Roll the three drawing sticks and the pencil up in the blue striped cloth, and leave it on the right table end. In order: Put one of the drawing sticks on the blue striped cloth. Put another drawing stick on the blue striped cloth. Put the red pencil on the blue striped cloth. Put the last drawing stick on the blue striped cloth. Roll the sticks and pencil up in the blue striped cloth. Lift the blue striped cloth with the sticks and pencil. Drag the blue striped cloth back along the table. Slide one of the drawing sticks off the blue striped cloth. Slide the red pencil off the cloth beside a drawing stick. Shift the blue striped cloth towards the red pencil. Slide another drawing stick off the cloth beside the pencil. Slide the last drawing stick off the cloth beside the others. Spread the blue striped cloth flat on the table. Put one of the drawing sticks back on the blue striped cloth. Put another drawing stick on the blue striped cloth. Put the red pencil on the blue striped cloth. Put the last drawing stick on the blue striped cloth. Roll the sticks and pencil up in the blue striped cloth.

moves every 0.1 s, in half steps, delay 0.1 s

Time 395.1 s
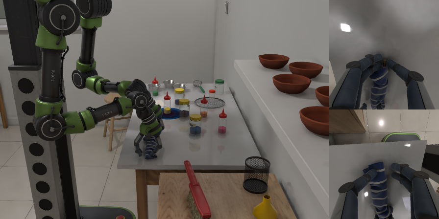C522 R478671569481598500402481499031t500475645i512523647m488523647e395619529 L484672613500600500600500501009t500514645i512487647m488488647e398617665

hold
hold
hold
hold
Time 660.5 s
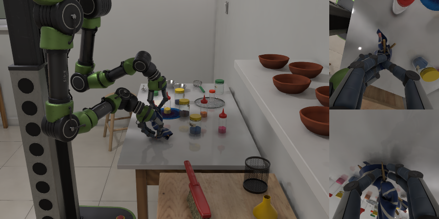C522 R487668608536591522408529527013t500485645i512514647m488515647e406620527 L490644627501599489592503538000t500504642i512497644m488494645e398618657

hold
R500500500
hold
hold
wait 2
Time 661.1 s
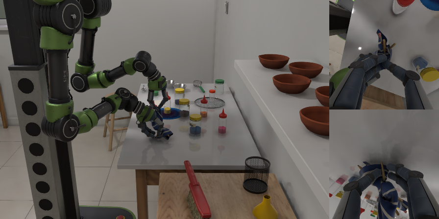C522 R487668608536591522408529527013t500484645i512514647m488515647e406620527 L490644627501599489592503538000t500504642i512497644m488494645e398618657

hold
hold
hold
hold
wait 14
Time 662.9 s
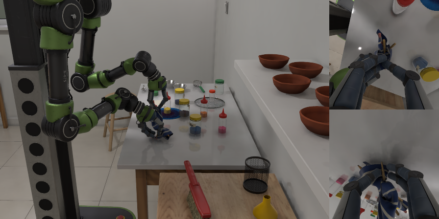C522 R487668608536591522408529527013t500484645i512514647m488515647e406620527 L490644627501599489592504538000t500504642i512497644m488494645e398618657

hold
hold
hold
hold
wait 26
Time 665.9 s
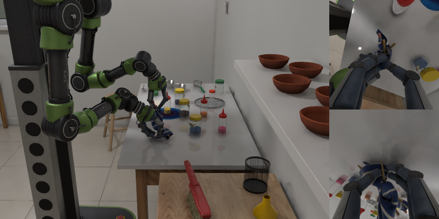C522 R487668608536591522408529527013t500484645i512514647m488515647e406620527 L490644627501599489592504538000t500504642i512497644m488494645e398618657

hold
hold
hold
hold
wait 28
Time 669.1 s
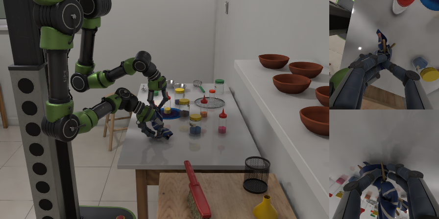C522 R487668608536591522408529527013t500484645i512514647m488515647e406620527 L490644627501599489592504538000t500504642i512497644m488494645e398618657

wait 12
R498500501
R501500502m500499500
R503502503t500503499i500497499m500497499
R504502502t500502500i500498500m500498500
Rt500503499i500497499m500497499
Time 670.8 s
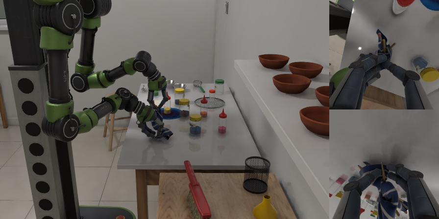C522 R487668608536591522408529527012t500485645i512514647m488514647e406621527 L490644627501599489592503538000t500504642i512497644m488494645e398618657

Rt500506498i500495498m500495498
Rt500501500i500499500m500499500
Rt500498501i500501501m500501501
hold
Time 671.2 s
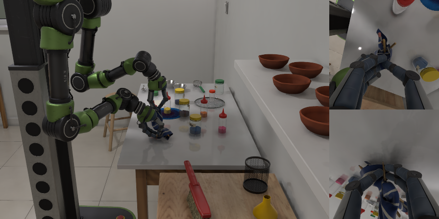C522 R488668609536591522408529527004t500490644i512510645m488510645e406621528 L490644627501599489592504538000t500504642i512497644m488494645e398618657

Rt500498501i500502501
hold
hold
Rt500504500i500496500m500496500
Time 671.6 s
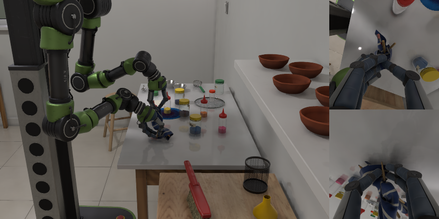C522 R488668608536591522408529527009t500486645i512512647m488512647e406621528 L490644627501599489592504538000t500504642i512497644m488494645e398618657

Rt500505500i500495500m500495500
Rt500505500i500494500m500495500
Rt500500499i500494500m500499500
Rt500504498i500496498m500496498
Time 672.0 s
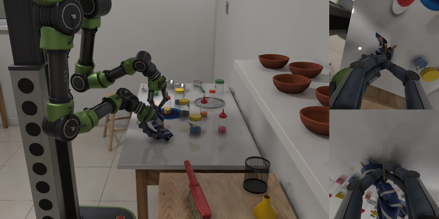C522 R488668608536591522408529527003t500489646i512509647m488509647e406621528 L490644627501599489592503538000t500504642i512497644m488494645e398618657

Rt500507497i500495497m500494497
hold
Rt500507498
hold
